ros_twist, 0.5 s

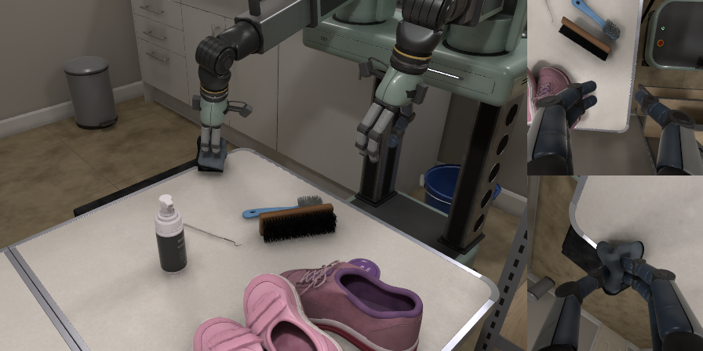R 582 -157 72, -12 -28 -95, 71 64 -28, 10, tips 0 -14 146, 12 13 147, -12 13 147. L 510 248 204, 5 -14 -99, -100 0 -5, 53, tips 0 36 146, 12 -34 147, -12 -34 147. Camera 1168 659 615, -57 -62 -54, -74 68 0

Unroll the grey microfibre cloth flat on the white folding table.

right_twist: {linear: {x: 0.000, y: -0.081, z: 0.005}, angular: {x: -0.32, y: 0.23, z: 0.58}}
right_gripper: {position: 0.007}
right_thumb: {thumb_x: 0.000, thumb_y: 0.000, thumb_z: 0.000}
right_index: {index_x: 0.000, index_y: 0.000, index_z: 0.000}
right_middle: {middle_x: 0.000, middle_y: 0.000, middle_z: 0.000}
left_twist: {linear: {x: 0.000, y: 0.000, z: 0.000}, angular: {x: 0.00, y: 0.00, z: 0.00}}
left_gripper: {position: 0.053}
left_thumb: {thumb_x: 0.000, thumb_y: 0.000, thumb_z: 0.000}
left_index: {index_x: 0.000, index_y: 0.000, index_z: 0.000}
left_middle: {middle_x: 0.000, middle_y: 0.000, middle_z: 0.000}
